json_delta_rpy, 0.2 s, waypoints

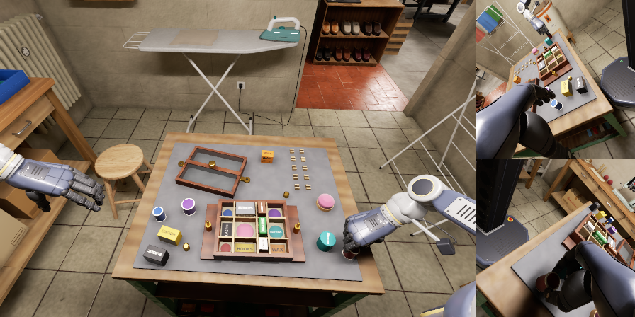R 328 -349 57, 0 0 -100, -15 99 0, 14, tips 15 26 124, 15 66 125, 7 44 67, -10 40 60, -21 40 54. L 430 363 211, 0 0 -100, 3 100 0, 96, tips 15 12 123, 21 -106 124, 4 -106 125, -13 -107 122, -28 -104 102. Base. Camera 112 -7 696, 67 -6 -74, -9 -100 0

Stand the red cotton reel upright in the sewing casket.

{"right": {"position": {"x": 0.0, "y": 0.0, "z": 14.5}, "grip": 0.00, "thumb": {"thumb_x": 0.9, "thumb_y": 14.4, "thumb_z": -3.9}, "index": {"index_x": 1.9, "index_y": -12.3, "index_z": -3.1}, "middle": {"middle_x": 0.0, "middle_y": 0.0, "middle_z": -2.0}, "ring": {"ring_x": 0.0, "ring_y": 1.1, "ring_z": -2.1}, "little": {"little_x": 0.4, "little_y": 0.3, "little_z": -1.4}}, "left": {"position": {"x": -0.1, "y": 0.0, "z": 0.0}}}
